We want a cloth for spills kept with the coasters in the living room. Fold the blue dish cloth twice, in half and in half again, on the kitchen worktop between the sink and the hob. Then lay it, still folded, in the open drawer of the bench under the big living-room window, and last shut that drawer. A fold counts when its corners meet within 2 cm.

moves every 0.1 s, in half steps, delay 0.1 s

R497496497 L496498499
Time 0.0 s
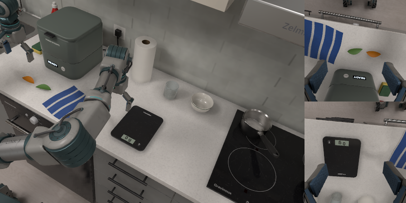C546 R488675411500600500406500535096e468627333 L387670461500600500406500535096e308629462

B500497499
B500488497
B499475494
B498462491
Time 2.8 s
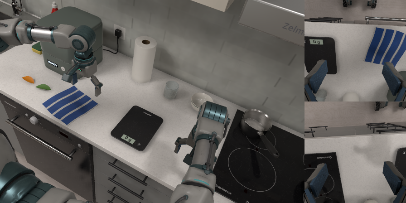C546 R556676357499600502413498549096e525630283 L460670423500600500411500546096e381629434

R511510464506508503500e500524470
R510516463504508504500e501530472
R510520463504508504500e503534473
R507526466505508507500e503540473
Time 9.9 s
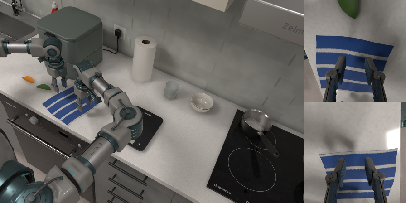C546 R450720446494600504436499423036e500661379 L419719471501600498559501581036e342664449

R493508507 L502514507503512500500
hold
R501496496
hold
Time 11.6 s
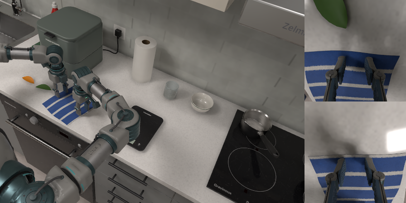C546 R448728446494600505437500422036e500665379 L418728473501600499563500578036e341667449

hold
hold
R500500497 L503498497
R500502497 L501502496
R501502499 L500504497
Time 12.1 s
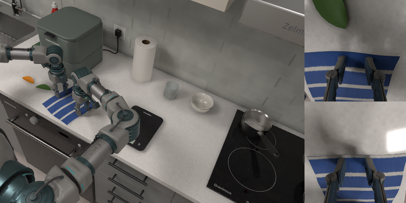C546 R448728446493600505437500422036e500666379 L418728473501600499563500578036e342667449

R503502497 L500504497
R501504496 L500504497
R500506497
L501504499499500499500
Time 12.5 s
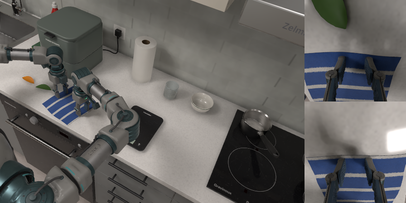C546 R448728446494600505437500422036e500666380 L418729473501600499563500578036e342668449

hold
hold
R501506499500500500490 L500506497500500500490
R501506499500500500490 L500506497500500500490
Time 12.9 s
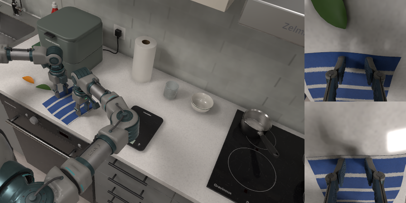C546 R448728446494600505437500422034e499666380 L418729473502600499563500578036e342668449

R501506496500500500490 L500506497500500500490
R503506497500500500490
R501506499500500500490
R501506499500500500491
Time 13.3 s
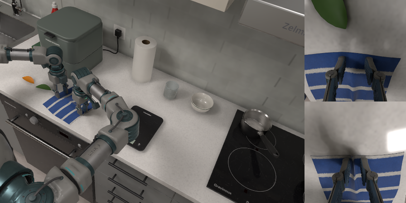C546 R448728446494600505437500422016e499666380 L418729473502600499563500578033e342668449

R501506499500500500492 L501506499500500500490
R501506499500500500495 L501506499500500500490
L501506499500500500490
R501504496 L500506500500500500492
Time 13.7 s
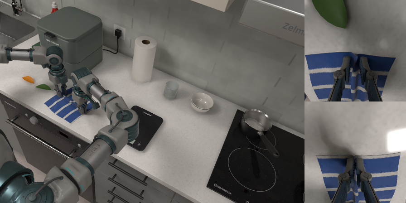C546 R448729447494600505437501422003e499666380 L419728473501600499563500578014e342668449

L499506499500500500493
hold
hold
hold
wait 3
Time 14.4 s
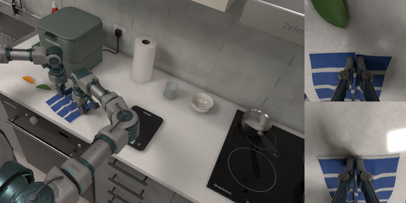C546 R448729446494600506437501422003e499666380 L419729473502600499563500578004e341668449

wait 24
L500506497500500500495
hold
hold
hold
hold
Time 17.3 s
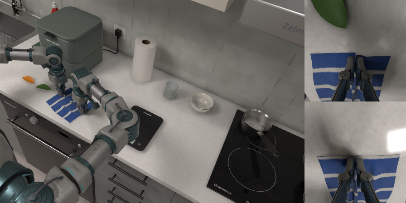C546 R448729446494600506437501422003e499666380 L419729473502600499563499578003e341668449

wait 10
R503502497 L500504500
R503490497 L501492499
R504474498 L503478500
R508452500 L504458498
R510438501 L506444497500498500500
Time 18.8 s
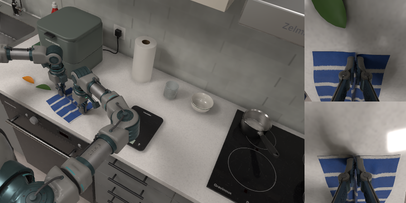C546 R449725447494600505437500422003e500664379 L419726473502600499563500578003e342666449

R513434501499498501500 L508440497
R519436503496496502500 L511440499500498503500
R524440506493494505500e493470502 L514442502496496504500
R529444510492492506500e486476509 L517446502493494505500
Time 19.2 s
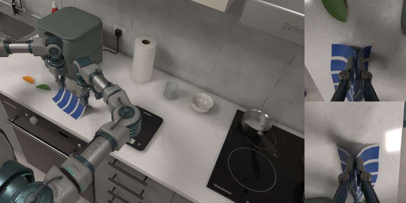C546 R452712448493600503439498421003e500657379 L421713473501600498562501579003e345661449

R537454512490492505500e485486508 L526450504492492506500e551472498
R546466518490490505500 L534458507490490508500
R553478522492488506500 L546468509490486508500
R555492520492488506500 L549484509492486509500
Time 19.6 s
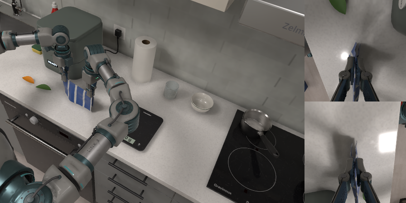C546 R461703453488599496445490417003e497655381 L427704475497600491556509582003e357656448

R546496515494490503500 L541490508495488506500
R532498510497492503500 L530496503497492503500
R516498504 L514498499
hold
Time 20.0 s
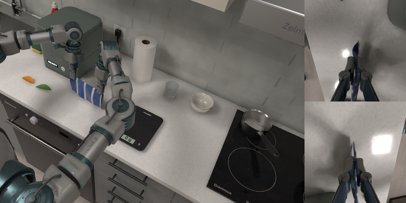C546 R470702457485598491451485414003e494656383 L435703477494599486549515586003e368656447

hold
L498498496500498500500
L500498497
hold
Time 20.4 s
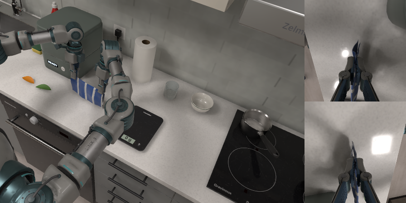C546 R470702457485599491451485414003e494656383 L435703477495599486548515586003e368656447

hold
L498496496
hold
R495502490 L497500492
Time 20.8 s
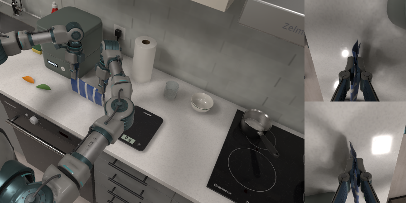C546 R470702457485599491451485414003e494656383 L435703477495599486548515586003e368656447

R492508482 L492508482
R486516474 L486516471
R481520464501500499500 L480520463501500499500
R477522457503500497500 L477522457503500500500
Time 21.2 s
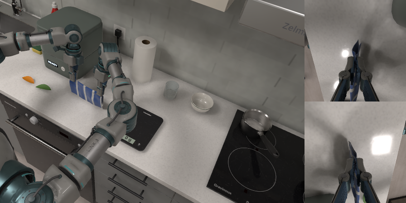C546 R467705453486599492451486414003e499658380 L433706473495599487548514586003e361658448

R475522456504500498500e530508479 L477522454504500498500
R477524457506500497500 L478522456506500497500
R480524457507500495500 L478524459507500495500e459510503
R480526460512500492500 L477528460511500494500e455510502
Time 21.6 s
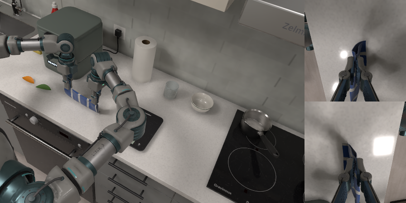C546 R462711444489599496451491413003e506659374 L429711464497600492549509587003e351660449

R481528464521500489500 L477528463518500489500e450512501
R481526464525500487500 L480526463523500486500e452510499
R480528463526500486500 L481528464525500485500
R483528465526500483500 L481528467528500485500
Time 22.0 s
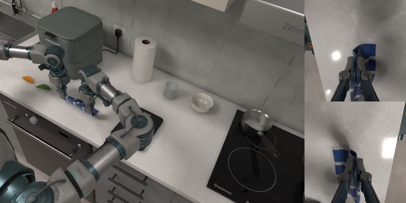C546 R458718436497599511451509414003e512661369 L424718457505600507549492587003e340662449

R484526467529500483500 L481528467529500483500
R481526467529498483500 L481528464529500483500
R481526464528498485500e503506497 L481526464529500483500
R484520470523500486500e499504501 L484520470525500485500
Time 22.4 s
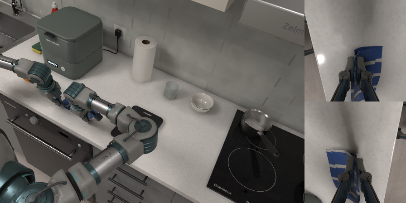C546 R454724429509594532454533418003e514661367 L420725450518594528546467582003e331666448

R489514479519500488500e495508506 L489512479519500488500
R494508489512500492500e495506506 L494506486511500494500
R498502493 L498502493
hold
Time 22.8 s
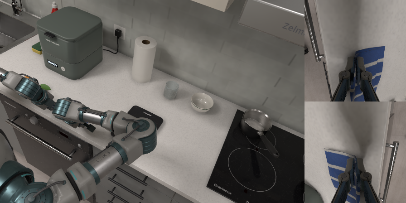C546 R452727425516588544457546423003e513662368 L418728446525589539543454578003e329668447

hold
R500496497500500500513 L500496497503500500514
R500494494 L500492494
R498490493 L497488492
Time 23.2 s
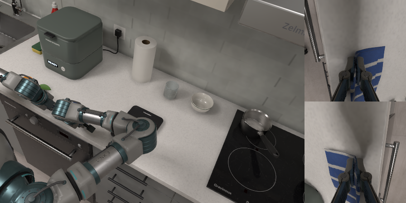C546 R452727425516589544456546423011e513662368 L418727446524589540543453577008e329668447

R497484489 L495484490
R495480485 L494482486
R494480483 L494480483
R495482485 L492480485
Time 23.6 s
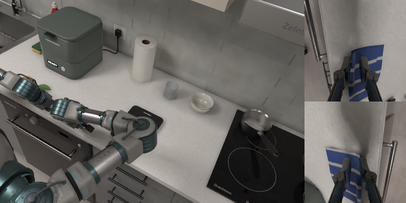C546 R451724423516589544457546423016e514660367 L417724444525588540543453577017e328666447

R497488489 L495488490
R500494494
hold
hold
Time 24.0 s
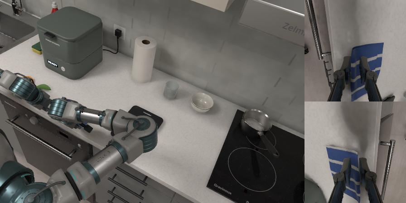C546 R450723421516589544457546423016e514659367 L416723442524588540543453577017e328666447

R501478501499492501520 L501478496497494497520
R503458506496482502500 L501460496496484496500
R508452518490474502500 L505454494493476493500
R508458529487468502500 L508458491491472492500
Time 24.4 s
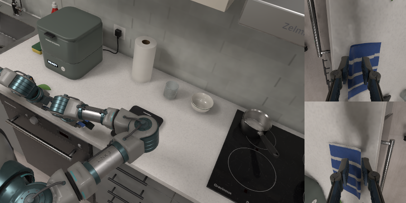C546 R450717423511590543463544418036e515656365 L416718442523589540536454581037e329663447

R510472528487466502500 L508470491491468492500
R508486518487466502500 L505484494491468492500
R505492513489466503500 L503490494491468489500
R503492514487466505500 L503490494491468489500
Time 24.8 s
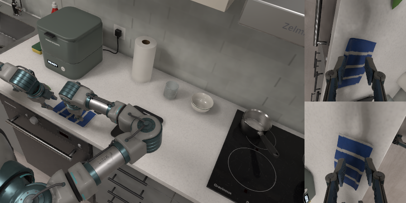C546 R452712429500594535485535407036e517654363 L417713441520590538513459590037e332663448

R507492520487466502500 L504492493491468492500e510496504
R510492528487464502500 L505492494491468492500
R510490531487464502500 L505492494491468489500
R511490529487466502500 L507492493491470489500
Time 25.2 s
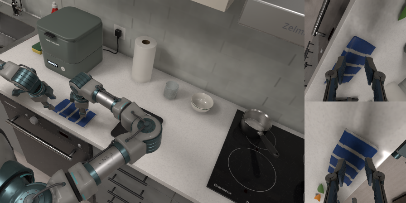C546 R454711434490597524510525404036e515655365 L418711440518591537487465593037e334663448

R510490528487466502500 L507492493491470492500
R508492527489464503500 L507494493491468492500
R507494522489464503500 L508496491491468489500
R504496520489466501500 L510498492491468489500
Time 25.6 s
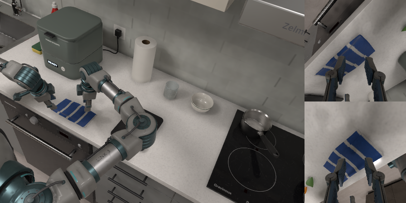C546 R456710441483598511535516408036e510657370 L420711439516592535463473589037e337664449

R501498520489466501500e463502534 L510500492491468492500
R498500520487466502500 L512502492491470492500
R491506522487466502500 L519506491491470489500
R484514523489466501500 L526510489491468489500
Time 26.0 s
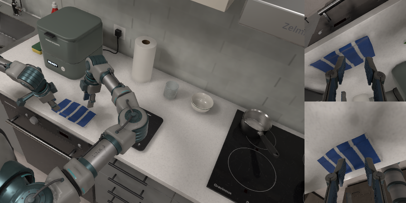C546 R456710446481598497557509418036e502659378 L422711438515594532441483579037e341666449

R474522520489466501500 L529518489490468491500e531514501
R467526516489466503500 L532524489491468492500
R464528510489466503500 L535526488492470490500
R465528506489466501500 L535526488491470489500
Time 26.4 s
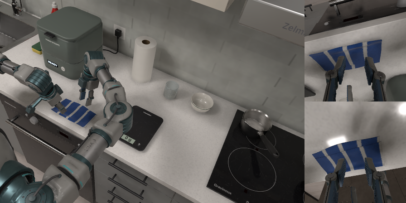C546 R450716451481597482576503435036e488663386 L429716436514595529423492563037e348670449

R472522504492472500500 L528522490492476490500
R479516502494482500500 L520514493495482493500
R490506499497490500500 L511506494
hold
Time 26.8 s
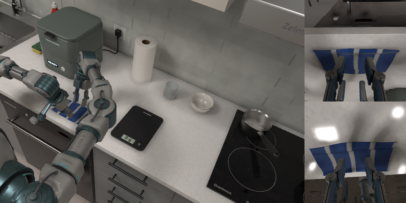C546 R444721453484595473587500450036e477666391 L434721435515595527413500549037e352674449

hold
hold
R495514490501496499500 L502512504500496500500
R491528486503492500500 L502526510500490500500
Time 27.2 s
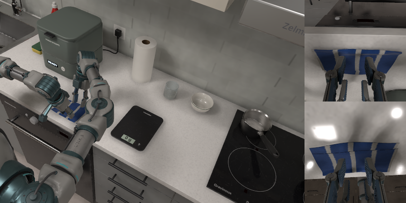C546 R444721453485595473587500451036e477666391 L434721435515595527413500549037e352674449

R491528486503492500500 L500526508500490500500
R495516490501494499500 L500516506500494500500
R495508493
R497500494 L500500497
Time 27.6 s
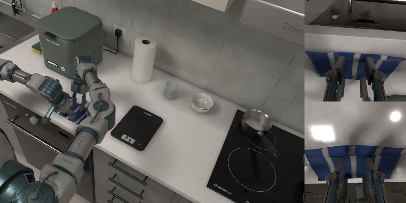C546 R442727451487595473590500456036e478669390 L435727437513595527410500544037e352677448

hold
hold
hold
R501500496 L501500499
R500502494 L501502499
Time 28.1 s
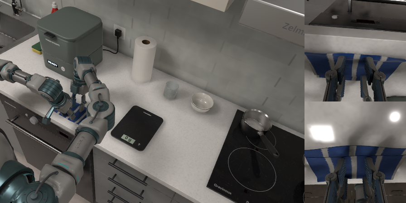C546 R442727451487595473590500456036e478669390 L435727437513595527410500544037e352677448

R500502494 L501502499
R500502494 L501502499
R500504494 L501504499
L501504499
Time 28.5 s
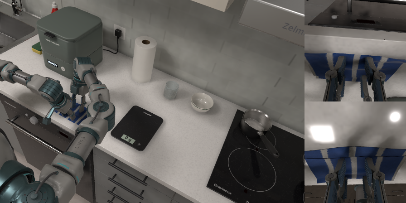C546 R442728450487596474590500456036e478670390 L435728438513595527410500544037e352678448

hold
hold
R501502496499500501490 L501504501500500500490
R501502496500500500490 L500504500500500500490
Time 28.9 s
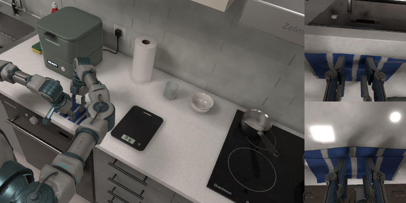C546 R442728450487596474590500456036e478670390 L435728438513595527410500544036e352678448

R501504496499500499490 L501504499500500500490
R501504496499500499490 L501506499500500500490
R501504496500500500490 L501506499500500500490
R503504497500500500492 L501506499500498500491
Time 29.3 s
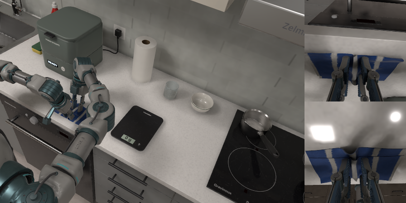C546 R442728450487596474590500456015e479670390 L435728438514595528410500544015e352678448

R503504497499500499492 L501506499500498500493
hold
hold
hold
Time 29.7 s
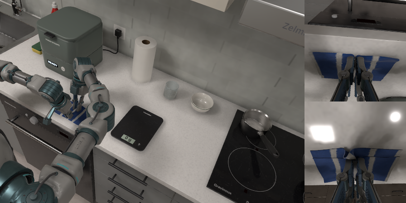C546 R442728450487596473590500456008e478670390 L435728438514595528410500543004e352678448

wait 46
R501496496 L499496499
R500482497499500501500 L499482499
R499462499 L497464500
R496444499 L493446499
